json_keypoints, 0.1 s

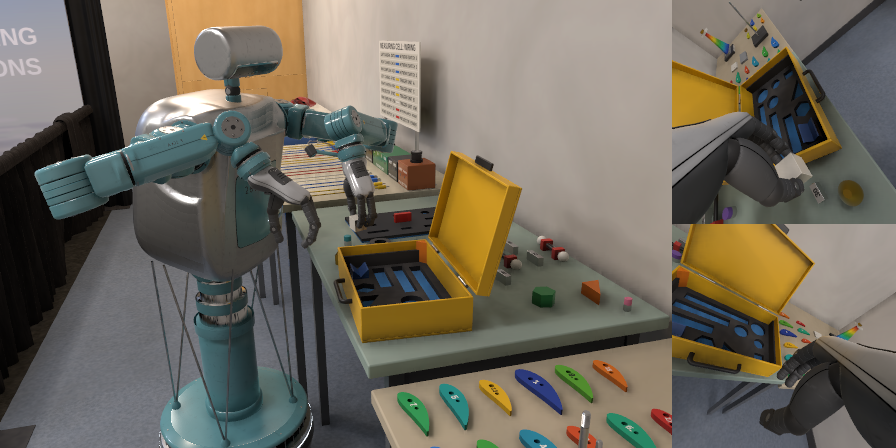R 429 -333 982, 0 0 -100, 100 0 0, 44, tips 15 17 125, 21 76 126, 4 76 125. L 446 -45 927, -13 20 -97, -75 62 22, 25, tips 15 -26 124, 22 -66 125, 4 -67 125. Base. Camera 905 -1207 1347, -38 86 -33, 92 39 -5
{"right": {"points": [429.1, -333.0, 1102.1, 397.3, -332.8, 982.1, 460.9, -332.6, 982.0], "thumb": [15.2, 17.3, 124.6], "index": [21.1, 76.2, 125.5], "middle": [4.3, 75.6, 124.7]}, "left": {"points": [461.3, -68.4, 1044.1, 429.3, -30.6, 932.5, 463.2, -58.9, 922.4], "thumb": [14.9, -26.3, 124.2], "index": [21.8, -66.0, 125.4], "middle": [4.1, -67.1, 125.5]}, "base": [0.0, 0.0, 0.000]}

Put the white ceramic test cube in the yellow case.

{"right": {"points": [429.1, -333.1, 1102.1, 397.4, -332.9, 982.1, 460.8, -332.8, 982.1], "thumb": [15.1, 17.7, 124.5], "index": [21.1, 75.7, 125.5]}, "left": {"points": [461.4, -68.4, 1044.3, 434.9, -35.3, 931.1, 457.6, -54.2, 924.3], "thumb": [17.0, -47.0, 118.4], "index": [20.8, -51.4, 120.6], "middle": [4.2, -60.3, 123.3]}, "base": [-1.0, -6.0, 0.011]}
